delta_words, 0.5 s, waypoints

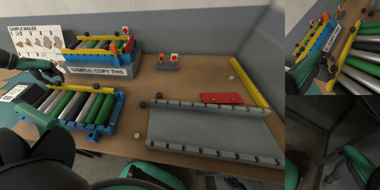R 326 646 -60, 0 100 0, 40 0 92, 96, tips 15 -12 123, 21 106 124, 4 106 125, -13 107 122, -28 104 102. L -424 304 348, 0 100 0, -70 0 -71, 15, tips 4 -27 125, 26 -68 125, 6 -45 69, -10 -41 62, -22 -41 55. Base. Head 24 42. Camera 1249, -5 77 63, 100 7 0

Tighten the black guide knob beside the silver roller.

R up 1 near 1t500500500i500500500m500500500r500500500 L right 0 close 15t513489498i491512498m500500499r500500500l500500499 B500500500 E499500
